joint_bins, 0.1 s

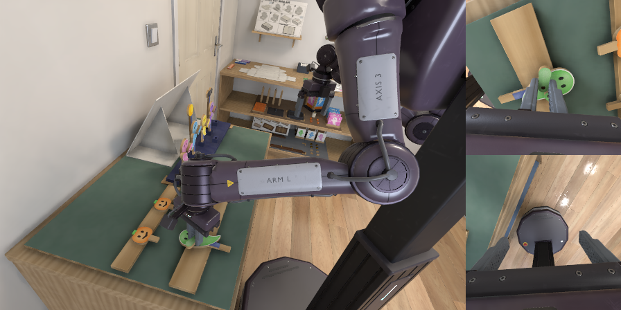R joints 0 0 -32 114 1 -114 31, 374 -36 1039, 0 0 -100, 0 -100 0, 110. L joints -37 -4 61 99 -67 -57 130, 73 466 850, -1 0 -100, 84 54 0, 15. Torso joints 922. Base. Camera -296 553 1383, 75 -33 -57, -33 -94 11

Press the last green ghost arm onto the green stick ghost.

128 128 128 128 128 128 128 255 128 128 128 128 128 128 128 1 128 128 128 128
